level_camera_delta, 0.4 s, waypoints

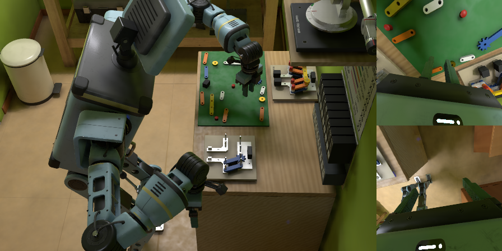R -46 1342 802, 0 100 0, -5 0 -100, 110. L 170 1476 1418, 0 100 0, 71 0 70, 27. Base. Camera 1563, -4 76 64, 100 5 0

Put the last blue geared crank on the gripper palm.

R500500500500500500500 L537513633501555500500 B500500500
